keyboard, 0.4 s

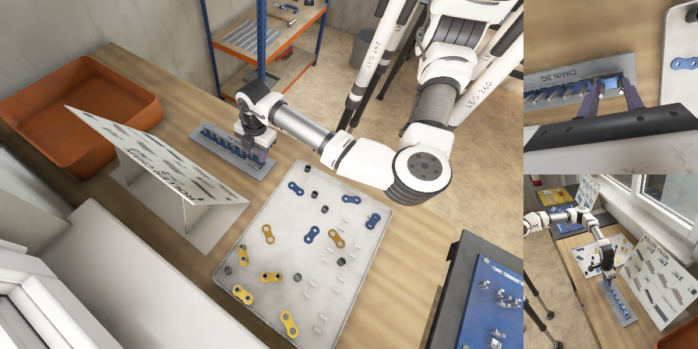R -16 614 437, 1 100 0, 83 -1 -56, 41. Base. Camera 1473, 0 86 51, 100 0 0

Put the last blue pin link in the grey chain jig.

> a6 f4 w2 x10
